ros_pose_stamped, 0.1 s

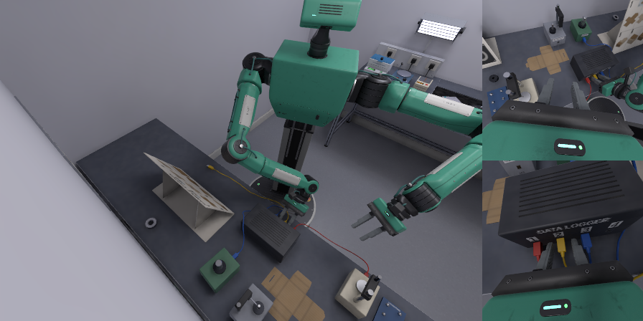R 508 60 892, 66 -27 -71, -38 -93 0, 36. L 586 300 1140, 43 -56 -71, -80 -60 0, 36. Base. Camera 1034 32 1879, -62 -22 -75, -34 94 1
right_pose: {position: {x: 0.5075, y: 0.0597, z: 0.8916}, orientation: {x: 0.906, y: -0.179, z: 0.377, w: 0.074}}
right_gripper: {position: 0.0359}
left_pose: {position: {x: 0.5858, y: 0.3002, z: 1.1399}, orientation: {x: 0.828, y: -0.412, z: 0.342, w: 0.169}}
left_gripper: {position: 0.0359}
base: {forward: 0.0000, left: 0.0000, turn_left: 0.000}

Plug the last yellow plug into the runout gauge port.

right_pose: {position: {x: 0.5063, y: 0.0608, z: 0.8937}, orientation: {x: 0.906, y: -0.179, z: 0.377, w: 0.075}}
left_pose: {position: {x: 0.5858, y: 0.3004, z: 1.1399}, orientation: {x: 0.828, y: -0.412, z: 0.342, w: 0.169}}
